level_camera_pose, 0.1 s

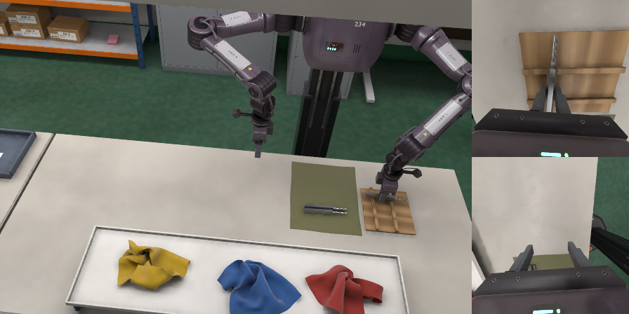R 117 1127 1139, 0 100 0, 9 0 100, 70. L 599 1298 1060, 0 100 0, -20 0 -98, 18. Base. Camera 2130, 2 72 69, 100 -3 0
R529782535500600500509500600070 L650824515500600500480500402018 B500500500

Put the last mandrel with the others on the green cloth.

L649820515500600500480500402009
